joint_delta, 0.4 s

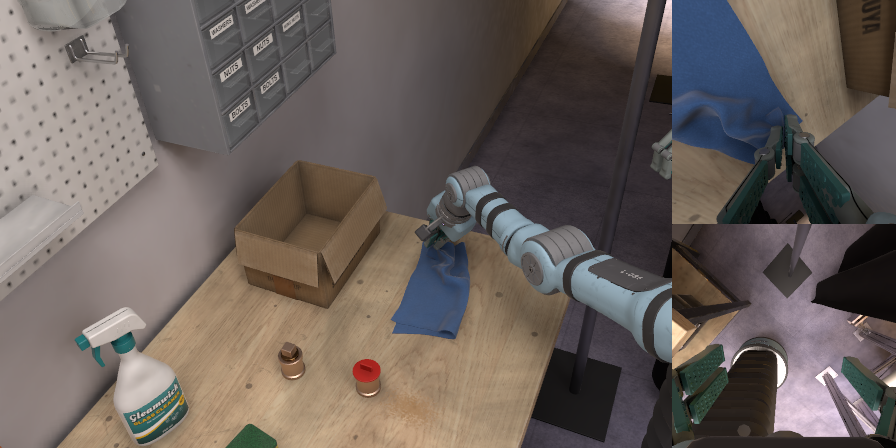R joints 70 0 45 0 -115 0, 553 -212 1054, 0 0 -100, 0 -100 0, 120. L joints 63 6 28 2 -64 -76, 657 274 950, 46 4 -89, 84 32 45, 2. Torso joints 417. Camera -279 694 1855, 75 -17 -64, -30 -95 -10

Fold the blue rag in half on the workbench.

R500500500500500500501 L473502508502577499498
